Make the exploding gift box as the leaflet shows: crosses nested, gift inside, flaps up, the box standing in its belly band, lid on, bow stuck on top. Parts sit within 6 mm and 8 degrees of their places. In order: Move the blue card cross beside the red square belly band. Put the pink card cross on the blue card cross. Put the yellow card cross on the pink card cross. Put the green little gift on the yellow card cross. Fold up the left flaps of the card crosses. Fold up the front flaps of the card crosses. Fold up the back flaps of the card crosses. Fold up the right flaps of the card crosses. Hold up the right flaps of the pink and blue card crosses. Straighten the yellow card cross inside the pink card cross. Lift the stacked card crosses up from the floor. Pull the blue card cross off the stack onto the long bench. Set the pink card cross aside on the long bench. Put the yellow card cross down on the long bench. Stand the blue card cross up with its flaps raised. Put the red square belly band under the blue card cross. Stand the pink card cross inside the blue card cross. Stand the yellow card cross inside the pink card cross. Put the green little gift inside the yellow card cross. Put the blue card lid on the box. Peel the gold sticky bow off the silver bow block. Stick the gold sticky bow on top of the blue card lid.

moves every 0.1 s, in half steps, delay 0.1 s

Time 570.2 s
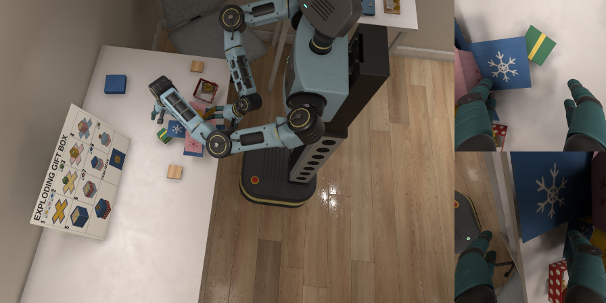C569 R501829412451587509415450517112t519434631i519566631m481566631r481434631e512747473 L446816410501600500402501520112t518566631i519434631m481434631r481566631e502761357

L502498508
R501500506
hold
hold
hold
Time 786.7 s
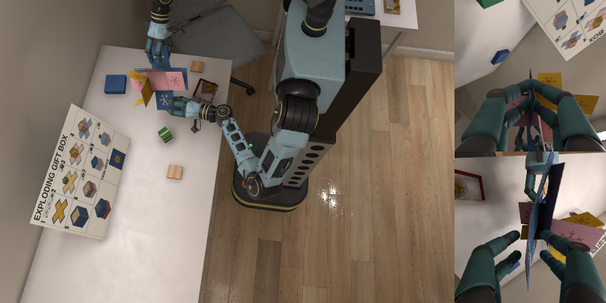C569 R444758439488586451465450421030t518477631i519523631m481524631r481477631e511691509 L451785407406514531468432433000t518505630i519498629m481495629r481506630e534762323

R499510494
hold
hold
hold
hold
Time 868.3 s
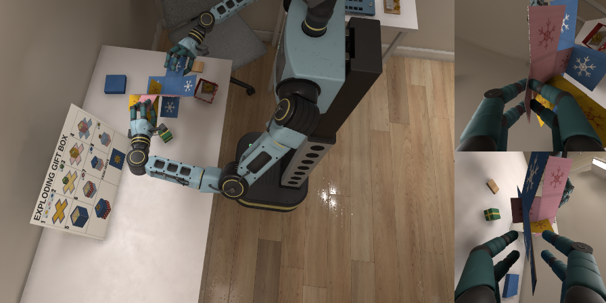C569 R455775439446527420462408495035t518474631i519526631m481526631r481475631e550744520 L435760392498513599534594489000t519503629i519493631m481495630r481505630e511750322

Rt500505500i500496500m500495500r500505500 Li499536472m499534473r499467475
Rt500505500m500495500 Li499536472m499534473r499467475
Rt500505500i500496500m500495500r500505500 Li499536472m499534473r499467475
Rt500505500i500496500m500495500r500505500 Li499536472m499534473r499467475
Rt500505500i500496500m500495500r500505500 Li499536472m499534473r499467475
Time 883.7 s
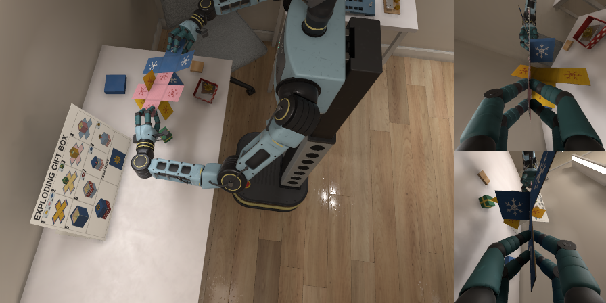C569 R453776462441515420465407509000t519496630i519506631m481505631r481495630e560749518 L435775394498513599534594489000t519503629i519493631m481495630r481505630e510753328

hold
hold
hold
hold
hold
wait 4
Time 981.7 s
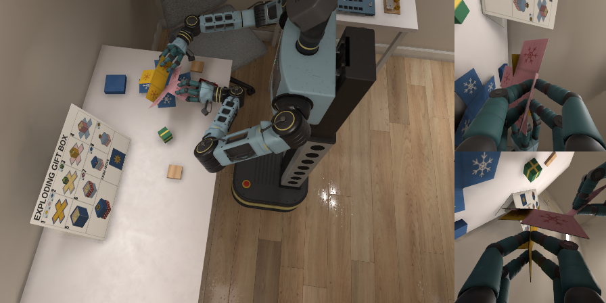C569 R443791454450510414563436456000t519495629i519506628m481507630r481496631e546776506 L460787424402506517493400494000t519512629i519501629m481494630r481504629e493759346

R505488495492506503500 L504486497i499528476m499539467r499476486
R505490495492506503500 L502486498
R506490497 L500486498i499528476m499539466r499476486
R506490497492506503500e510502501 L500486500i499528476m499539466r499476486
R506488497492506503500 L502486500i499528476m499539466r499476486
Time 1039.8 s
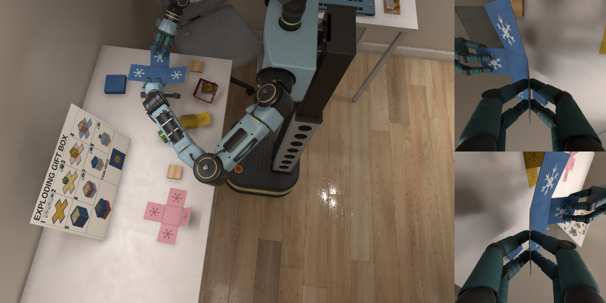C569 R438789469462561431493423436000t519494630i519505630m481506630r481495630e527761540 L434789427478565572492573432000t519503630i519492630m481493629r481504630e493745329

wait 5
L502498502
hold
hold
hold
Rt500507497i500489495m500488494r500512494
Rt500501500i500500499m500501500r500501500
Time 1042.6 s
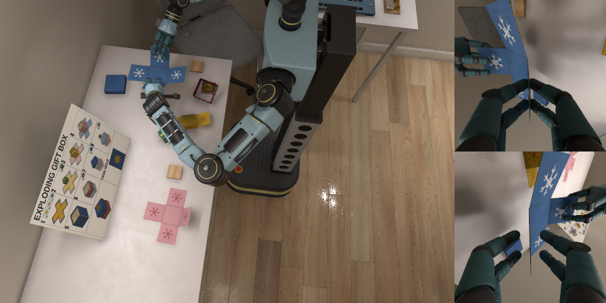C569 R438788468462561431493423436029t519477631i519523630m481523631r481477631e527761540 L434789427478564573492574433000t519503630i519492630m481493629r481504630e494746328

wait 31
Rt500504500i500497500m500496500r500504500
hold
Rt500504500m500496500r500504500
Rt500504500i500497500m500496500r500504500
Rt500504500i500497500m500496500r500504500
Rt500504500i500497500m500496500r500504500
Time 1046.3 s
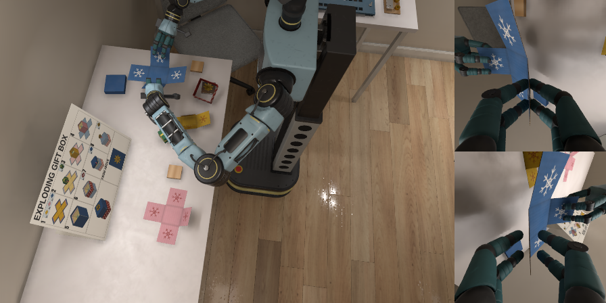C569 R438788468462561431493423436020t519483631i519519630m481518631r481482631e527761540 L434789427478564573492574433000t519503630i519492630m481492629r481504630e494746328

Rt500504500i500497500m500496500r500504500
Rt500504500i500497500m500496500r500504500
Rt500504500i500497500m500496500r500504500
Rt500504500i500502500m500496500r500504500
Rt500504500i500503500m500496500r500504500
Rt500504500i500503500m500496500r500504500
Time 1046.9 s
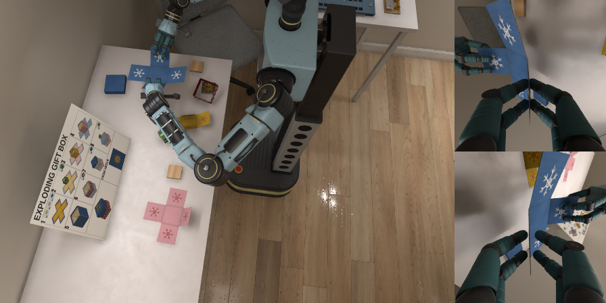C569 R438788468462561431493423436010t519489631i519515630m481512631r481488631e527761540 L434789427478564573492574433000t519503630i519492630m481492629r481504630e494746328

Rt500504500i500501500m500501500r500499500
Rt500501500m500500501r500501500
Rt500505498i500492498m500492497r500508497
Rt500509495i500483494m500483492r500517492
Rt500513493i500479491m500479488r500520489
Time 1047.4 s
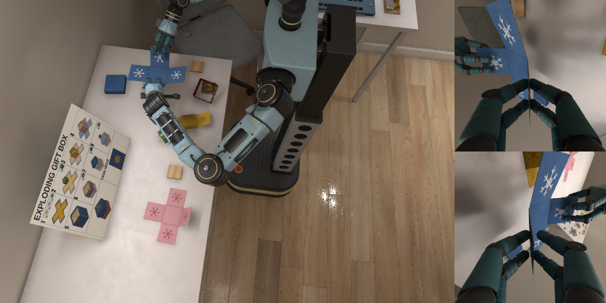C569 R438788468462561431493423436007t519494631i519516630m481509631r481492630e527761540 L434789427478564573492574433000t519503630i519492630m481493629r481504630e494746328

Rt500511494i500485493r500516491
Ri500489495 Li500521488r500483490
hold
Rr500516491
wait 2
R502496498508500499500
R501494496516500498500
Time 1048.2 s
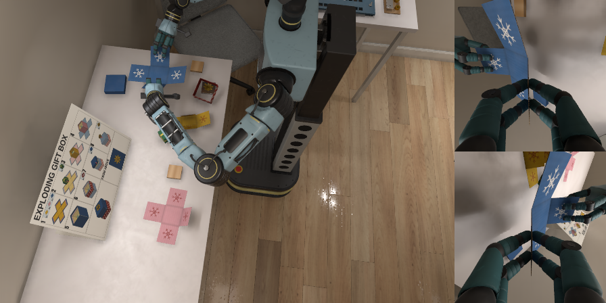C569 R438788468462561431493424436000t519496629i519508628m481507630r481496629e527761540 L434789427478565573492574433000t519503630i519492630m481493629r481504630e494746328

R503488490526500496500
R502486486534500495500
R502484484540500495500
R500482482542500496500
R500484482544500496500
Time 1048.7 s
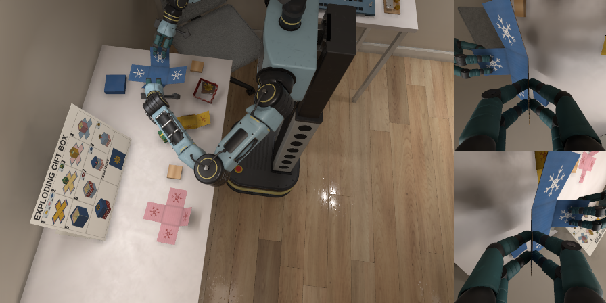C569 R438787466464575445492439422000t519496629i519508628m481507630r481496629e522758539 L434789427478565573492574433000t519503630i519492630m481492629r481504630e494746328

R499484480544502496500
R499486478544502494500
R499488478544502494500
R499490480540502497500
R500490482534500497500
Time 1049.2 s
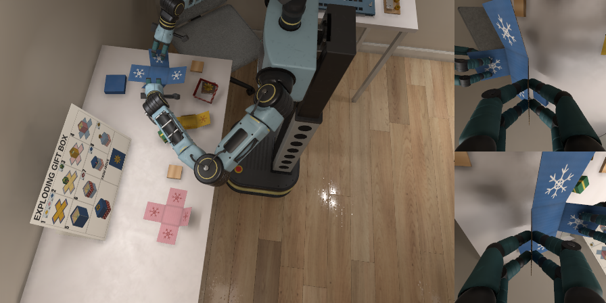C569 R437784463467590471490466407000t519496629i519508628m481507630r481496629e510753532 L434789427478565573492574433000t519503630i519492630m481492629r481504630e494746328

R500492486526500498500t500509496i500489494m500481490
R501494490518500498500
R501496496512502498500
hold
hold
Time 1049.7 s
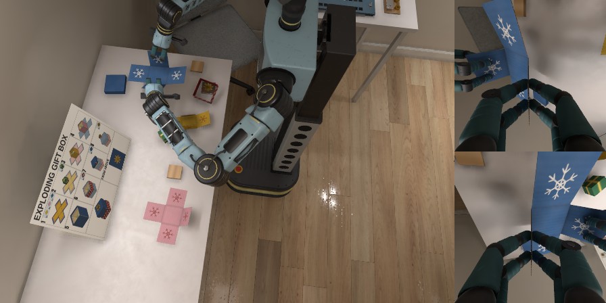C569 R437783461468594485489481402000t519496629i519508628m481507630r481496629e503750526 L434789427478565573492574433000t519503630i519492630m481492629r481504630e494746328

hold
R502500500t500507497i500492496m500485493r500512494
Rt500502499i500497499m500495498r500504498
Rt500499500i500501500m500501500r500499500
Rt500497500i500503500m500503500r500497500
Rt500495500i500505500m500505500r500495500
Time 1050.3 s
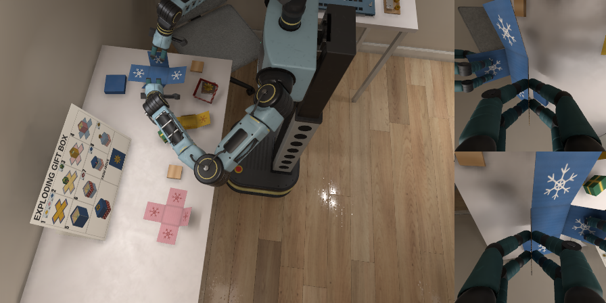C569 R437783461468594486489482402000t519494630i519509628m481509631r481494629e502750525 L434789427478564573492574433000t519503630i519492630m481492629r481504630e494746328

Rt500480501i500519502m500517500r500481501
Rt500482501i500516503m500515501
Ri500510502
Ri500503501r500494501
hold
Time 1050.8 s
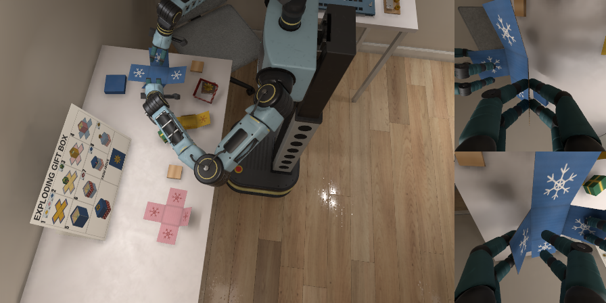C569 R437783461468594486489482402034t519475631i519525630m481524631r481476630e502750525 L434789427478564573492574433000t519503630i519492630m481492629r481504630e494746328

hold
hold
hold
R503500504494500501500
R503502508486500502500
R504504514478500503500
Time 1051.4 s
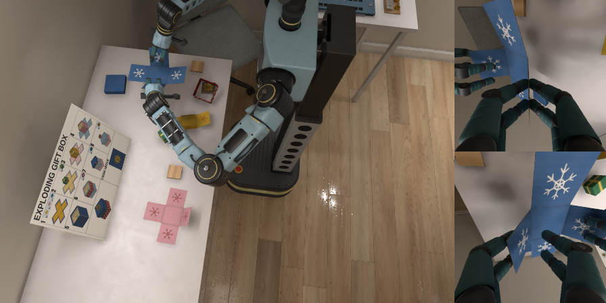C569 R437783461468593485489480403035t519474631i519525631m481525631r481475631e503750526 L434789427478564573492574433000t519503630i519492630m481492629r481504630e494746328

R506506517470500504500
R505506520466498505500
R505506520464498503500
R505504520464500503500
R505498522464500503500
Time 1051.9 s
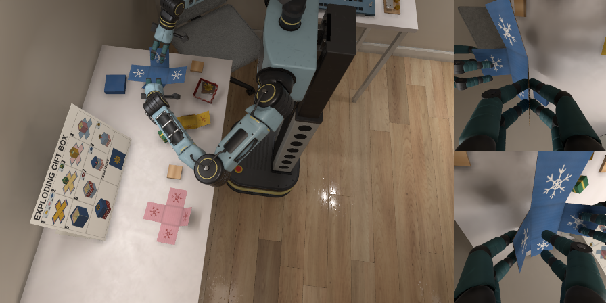C569 R437785464466587465490460409035t519474631i519525631m481525631r481475631e510754533 L434789427478564573492574433000t519503630i519492630m481492629r481504630e494746328

R512484527472500504500
R518468532482500502500
R524454531 Lt499487493i500520489
R526452529
R523458523
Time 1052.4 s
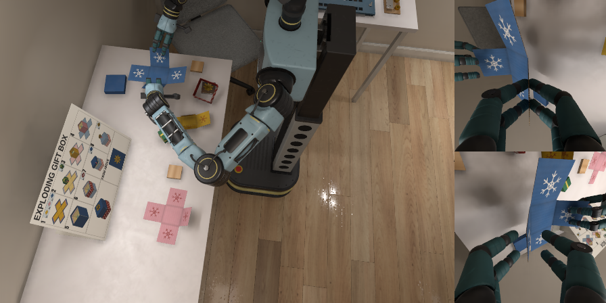C569 R440780469464580452491446416035t519474631i519525631m481525631r481475631e519754540 L434789427478564573492574433000t519503630i519492630m481492629r481504630e494746328

R517468518
R510480513
hold
hold
hold
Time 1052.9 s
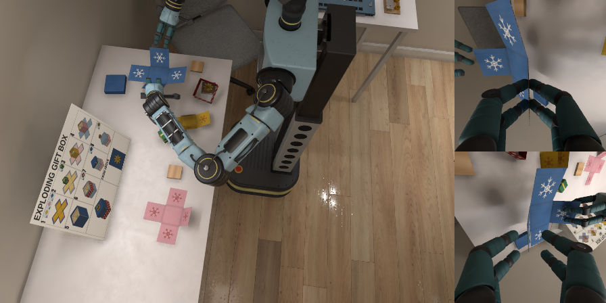C569 R442775472465580452491446416035t519474631i519525631m481525631r481475631e521752543 L434789427478564573492574433000t518503630i519492630m481492629r481504630e494746328

hold
R506500503496504503500 L504500499500494500500
R509502507493510505500 L506500501500490500500
R512506514485516508500 L508500501500482500500
R517510520481522511500 L510498503500478500500
R518512526479526511500 L512498502500474500500
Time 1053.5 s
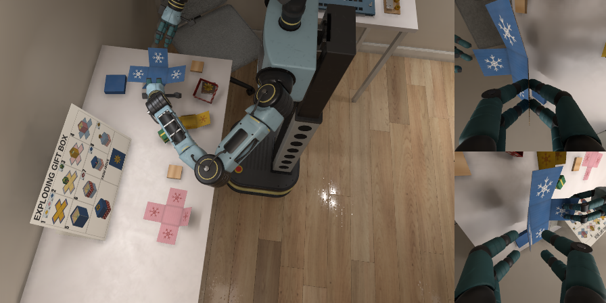C569 R443775473459577451487442420035t519474631i519525631m481525631r481475631e524752545 L434789427474565572497574432000t518503630i519492630m481492629r481504630e494745328

R520512526478528513500 L513496504500472500500
R519512524478528513500 L513498504500470500500
R519512524478528513500 L511498505500470500500
R517512522477526511500 L511498507500470502500
R519514518477526511500 L509498507500472502500
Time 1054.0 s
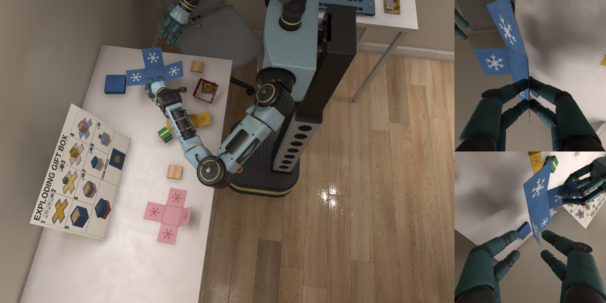C569 R447778479443565449478429433035t519474631i519525631m481525631r481475631e538752551 L436789428460565565510573433000t518503630i519492630m481492629r481504630e496746327

R519516507478526513500 L509500507502472502500
R524518495478526513500 L509500507502470500500
R526520480478526513500 L511498507500470500500
R528522470478526513500 L511498509500470500500
R530522466478528513500 L509498509500472500500
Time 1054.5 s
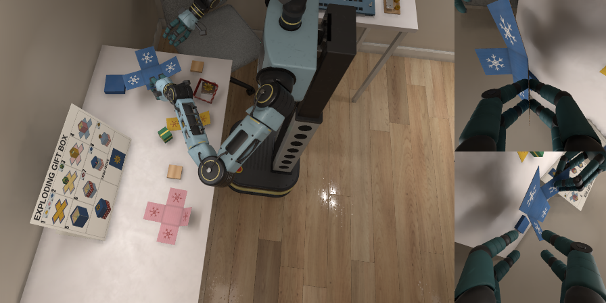C569 R450781479429551452474417450035t519474631i519525631m481525631r481475631e549752552 L438789429447565555524574437000t518503630i519492630m481492629r481504630e497751329

R529522464476528513500 L508498513500472500500
R528524466478528513500e565586431 L508498513500470500500
R528524466478528513500 L510498513500470502500
R526522470479526511500 L508498511500472502500
R523518473481524511500 L507498509500478500500
